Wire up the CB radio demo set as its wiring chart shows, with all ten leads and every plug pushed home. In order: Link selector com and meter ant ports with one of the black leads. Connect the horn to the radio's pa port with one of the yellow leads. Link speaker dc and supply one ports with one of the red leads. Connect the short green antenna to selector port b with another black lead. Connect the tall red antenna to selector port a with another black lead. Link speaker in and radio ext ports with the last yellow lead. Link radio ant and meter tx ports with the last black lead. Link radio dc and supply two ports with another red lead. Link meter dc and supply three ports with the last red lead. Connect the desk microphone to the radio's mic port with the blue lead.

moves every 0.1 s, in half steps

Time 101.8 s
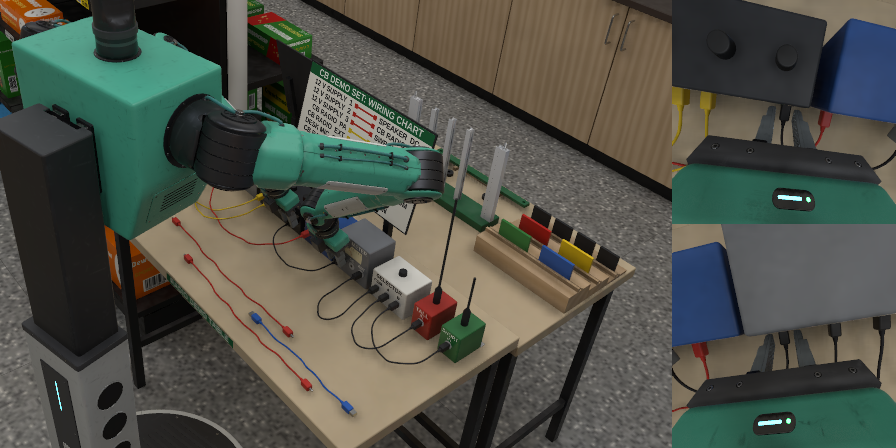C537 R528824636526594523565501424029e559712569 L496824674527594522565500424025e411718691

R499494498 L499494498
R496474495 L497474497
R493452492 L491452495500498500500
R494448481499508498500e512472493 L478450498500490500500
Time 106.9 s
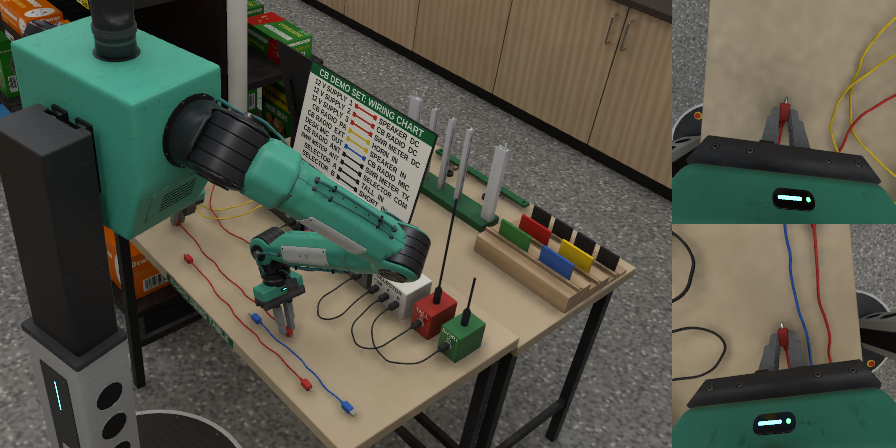C537 R499832579522594473423500437014e552739542 L418832677478594527577500564014e360729693

R497468499 L499468498500502500500
R497454499500490500500e516476508 L499454498500512500500
R499446503500478500500 L499444498500522500500
R501436508500470500500 L505436502500530500500e493458520
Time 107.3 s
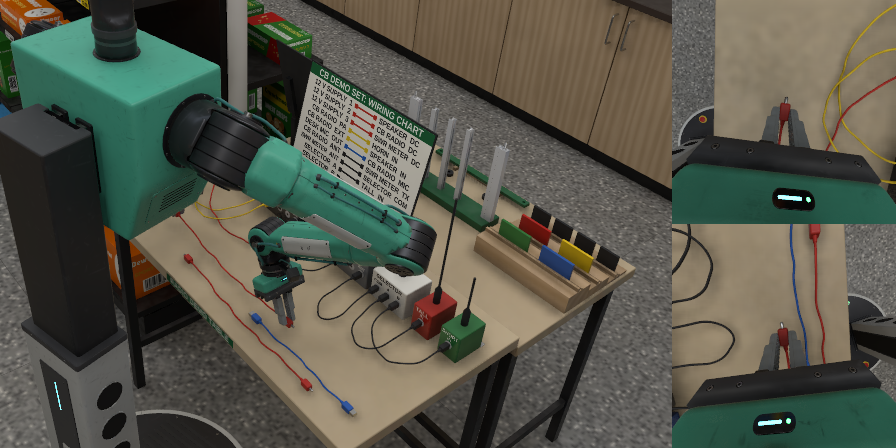C537 R499823579524594476428500431014e555734543 L418823677480594529582500557014e357724695

R504430516498464501500 L514432503498534501500
R508430525498462501500 L523430504498536501500
R508432531500462500500 L530432505500536500500
R511436539500462500500 L536436505500536500500
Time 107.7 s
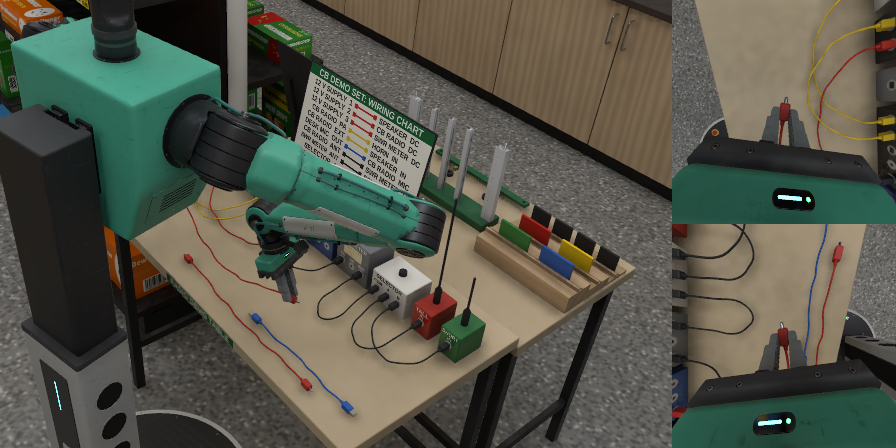C537 R500808584529594483450500414014e559726548 L423808678489594532594500534014e356714699

R513440547499462498500 L543442506501538502500
R516448556499464498500 L554452510501538502500
R519460563500464500500 L562462514500536500500
R524474574500462500500 L571474514500536500500
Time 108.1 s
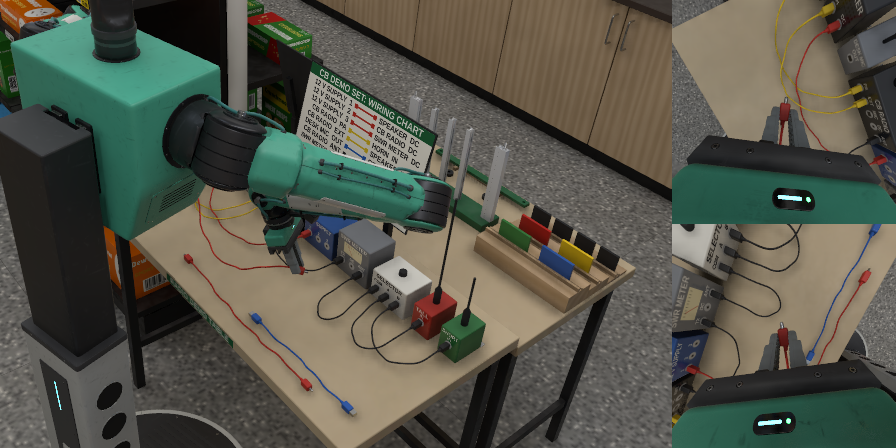C537 R504797596533594491476500403014e562717556 L435798681497594534600501506014e362708702

R524488579500462500500 L575486515499538498500
R522498580502462499500 L577496514501538497500
R518508581503462501500 L580506511502536499500
R515520585503462501500 L580518506500536500500e567496501
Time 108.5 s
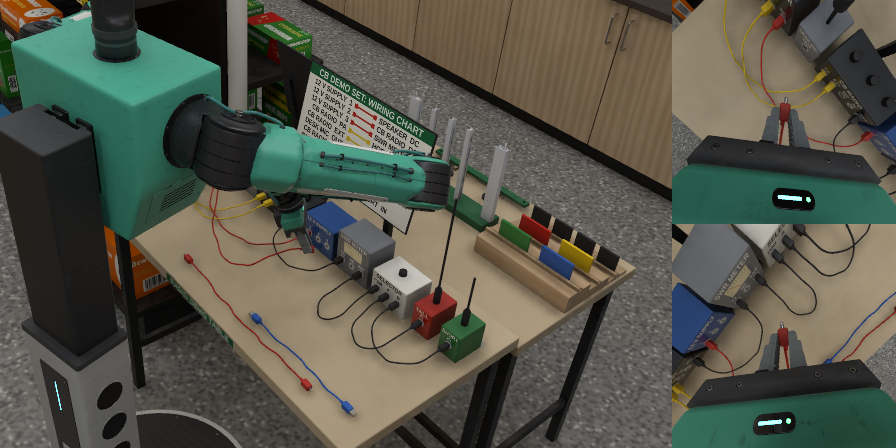C537 R509797614534594501505500400014e561712564 L452797684507594534598501478014e373706703

R514528583502464499500 L578528501500538500500e564500498
R507540579500462500500 L574540496499538498500
R496552575500462500500 L569552489499538498500
R489560569502462499500 L563560481499536498500
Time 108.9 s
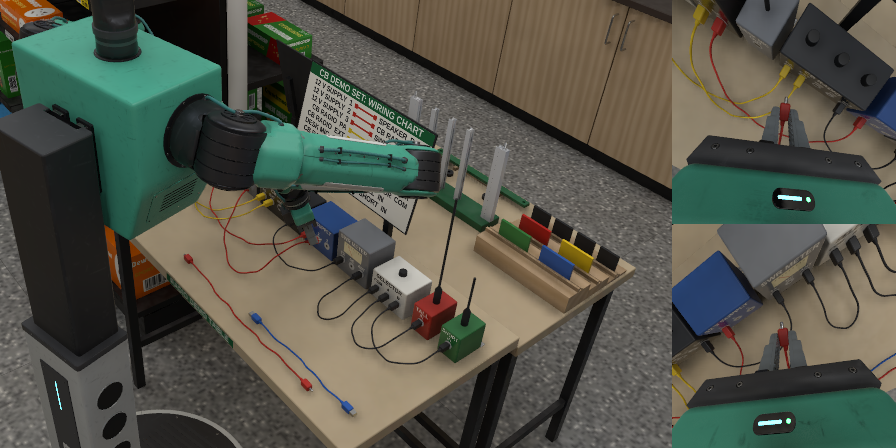C537 R511806632533594510532499405014e557712573 L468806684516594530588500452014e386708702

R483564563503462501500 L558562472500536500500
R479560558501462502500 L555560467500538500500
R478554557500464500500 L552554464500536500500
R483546544500472500500 L541544473501528497500
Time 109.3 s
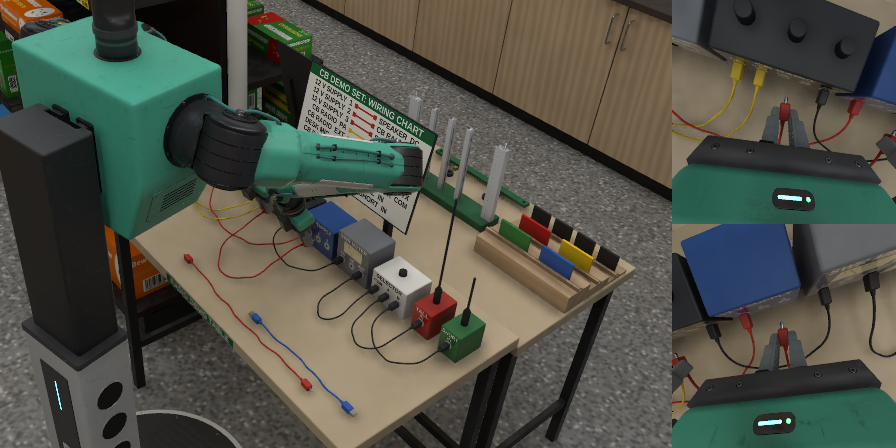C537 R507819646528594519557499418014e549717582 L481819677523594524571501430014e398715697

R488534529503482501500 L527532482501518497500
R495516513503492501500 L511514491500508500500
L503502497
L499498498
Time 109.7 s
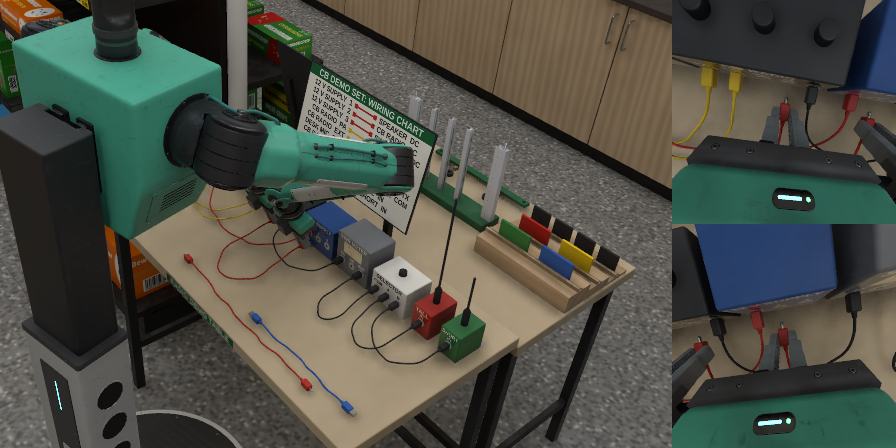C537 R506824650526594522564500423014e546719585 L485824675526594523565501424014e402718694

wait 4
L497498499
hold
hold
hold
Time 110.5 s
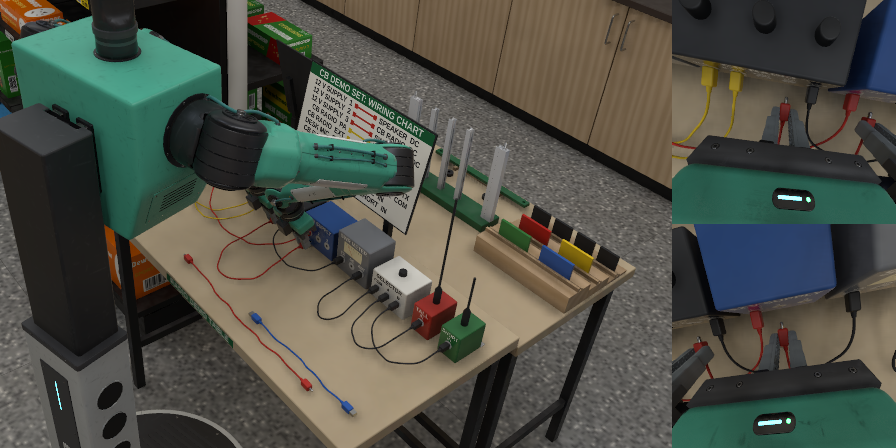C537 R506824650526594522564500423014e546719585 L484824675526594523565501424014e402718694

R509500507499498498500 L507498508
R521500513 L518500517499502498500
R521500515 L521500520
R519498514 L519498516
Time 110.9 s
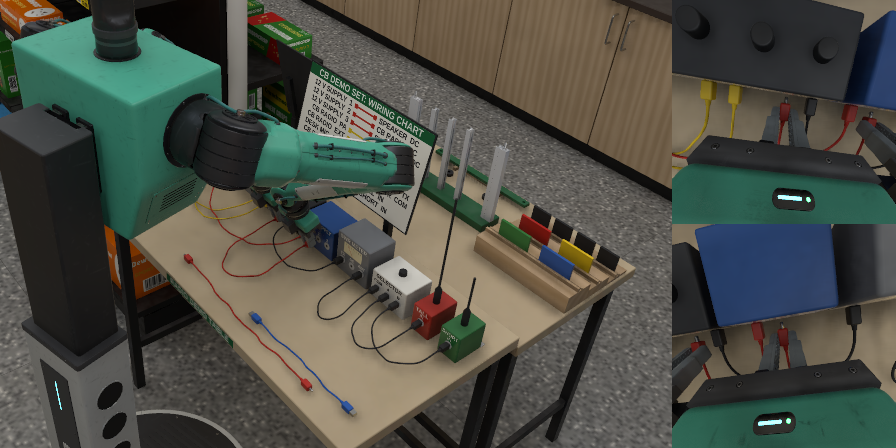C537 R510825653527594522565500424014e546719585 L488824679527594522564500423014e403717694

R516496513 L516496513
R516496513e499490509 L515498511
R519498516 L519498516
R520498518 L520498518
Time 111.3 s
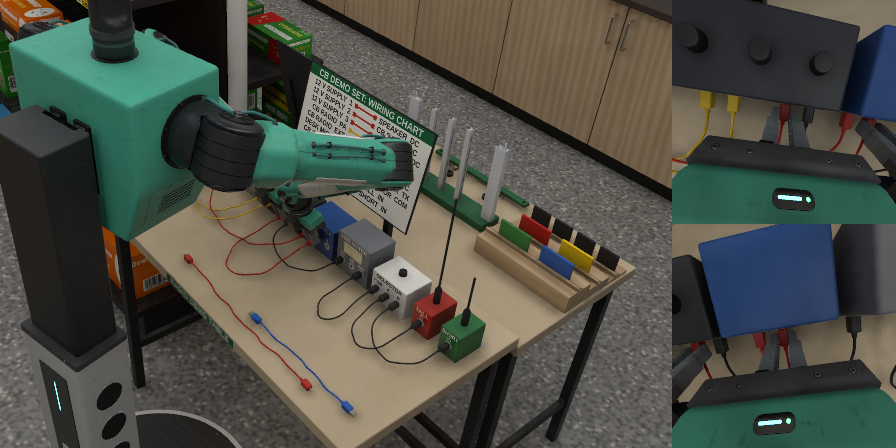C537 R512824655526594521565499424014e546717586 L490824680526594521564500423014e406717693

R520500518 L519500516
hold
R507500506 L507500506
R497500499 L500500500
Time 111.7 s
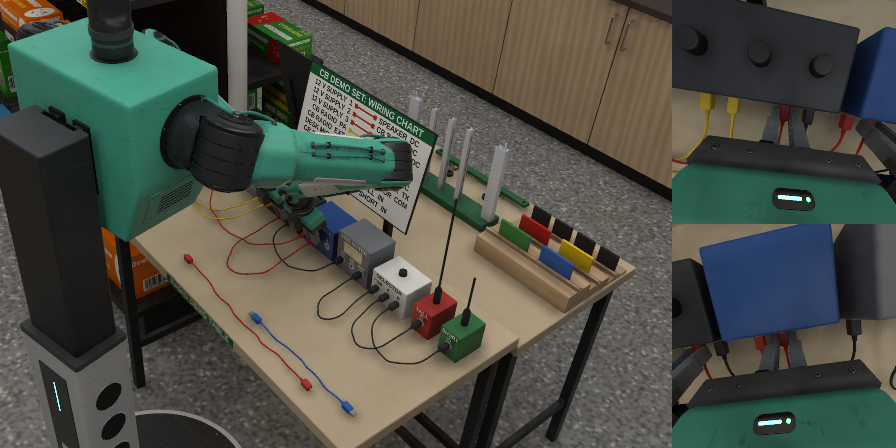C537 R512824655526594521565499424014e546717586 L490824680525594521564500423014e406717693

R497500497 L499500498
L499500498
hold
hold
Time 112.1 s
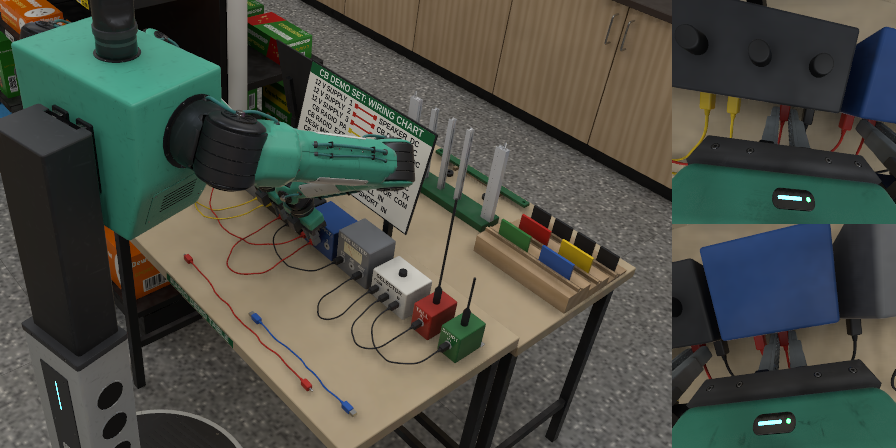C537 R512824655527594522565500424014e546717586 L490824680526594522564500423014e405717694

R499500498500500500514 L501500497502500499514
R499500498500500500511 L499500498502500499511
L499500498
hold
